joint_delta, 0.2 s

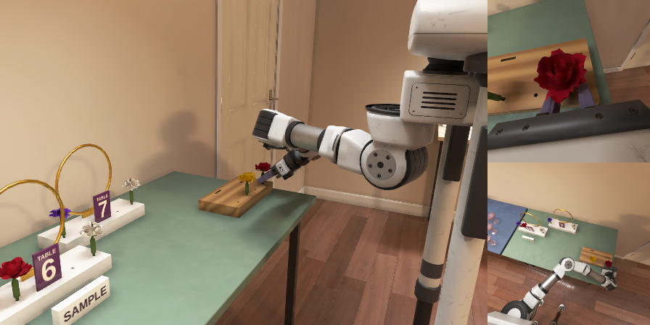R joints 25 93 112 82 134 88 -115, 678 -521 877, 80 -2 -60, -2 -100 1, 26. Torso joints 652. Base. Camera 254 848 1342, 33 -90 -27, -94 -35 2

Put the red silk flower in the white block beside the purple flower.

R500500500500500500500474 B500500500
